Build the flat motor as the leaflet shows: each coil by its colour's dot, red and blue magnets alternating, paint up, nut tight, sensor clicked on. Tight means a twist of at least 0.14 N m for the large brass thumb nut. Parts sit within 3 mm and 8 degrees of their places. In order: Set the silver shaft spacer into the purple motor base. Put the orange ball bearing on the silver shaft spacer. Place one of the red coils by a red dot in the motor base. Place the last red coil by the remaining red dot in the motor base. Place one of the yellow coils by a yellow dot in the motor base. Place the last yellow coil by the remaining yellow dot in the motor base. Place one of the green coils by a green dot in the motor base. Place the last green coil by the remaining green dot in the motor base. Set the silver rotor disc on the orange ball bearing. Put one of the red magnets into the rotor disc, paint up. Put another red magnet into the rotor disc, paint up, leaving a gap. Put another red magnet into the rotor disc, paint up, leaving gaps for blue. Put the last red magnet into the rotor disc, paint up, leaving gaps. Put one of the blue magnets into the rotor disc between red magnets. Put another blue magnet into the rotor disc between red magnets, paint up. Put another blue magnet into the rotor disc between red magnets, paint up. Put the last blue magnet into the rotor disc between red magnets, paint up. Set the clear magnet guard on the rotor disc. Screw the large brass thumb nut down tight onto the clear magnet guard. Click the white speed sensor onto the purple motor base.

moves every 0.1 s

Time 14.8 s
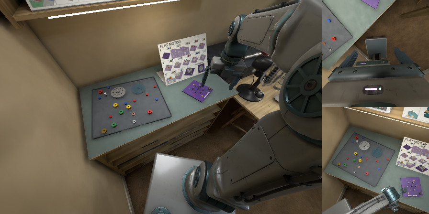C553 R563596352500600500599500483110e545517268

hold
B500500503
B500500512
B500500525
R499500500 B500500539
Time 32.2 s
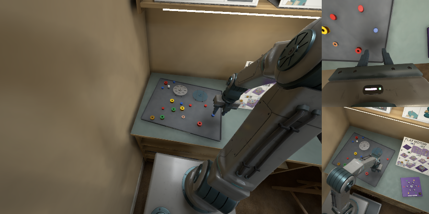C553 R579644348501600500599499488038e560522289

R435502515500484501500
R435504514500487501500
R436509513500491501500
R438513512500494500500
R446520510
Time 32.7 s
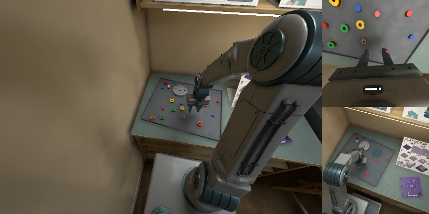C553 R546648355501600500600499506038e551523295

R457526507500499501500
R474528504e497513527
R487526503
R496520502
R499514501
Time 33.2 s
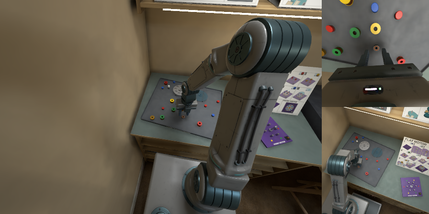C553 R536660357500600500600500506038e548529307

R500508500
R500504499
hold
hold
hold
R502508499
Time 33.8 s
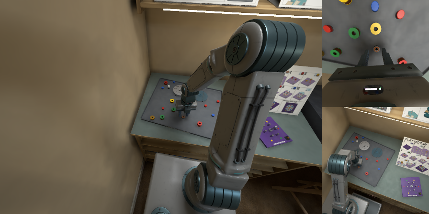C553 R536662356500600500600500506038e548530309

R503515499
R503516499
R501510500
R500505499
hold
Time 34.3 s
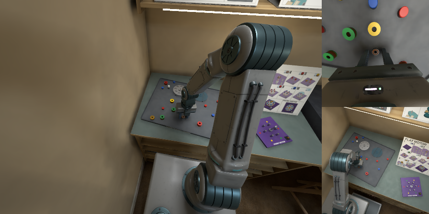C553 R537668356500600500600500506038e548533314

hold
R500499500500500500478
hold
R500500500
hold
hold
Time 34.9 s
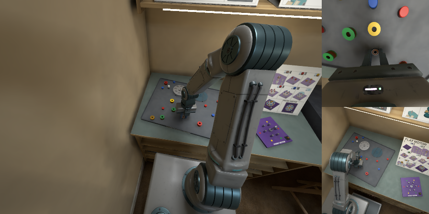C553 R537668356500600500600500506020e548533313

hold
R501492500
R501484500
R503475499
R505471499
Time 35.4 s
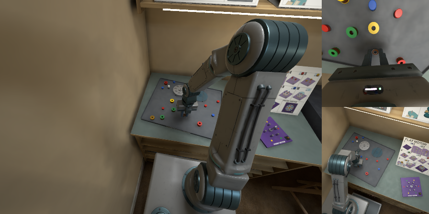C553 R537661356500600500600500506020e549530309

R510473498
R512480497
R509490498
R504497499
hold
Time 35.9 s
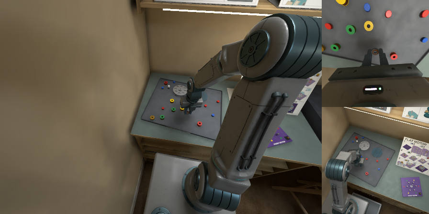C553 R541654355500600500600500506020e551526301

R500500500
R501499500
R510497498500501500500
R522493496500504500500
R540488494500508500500
R555484492500513500500
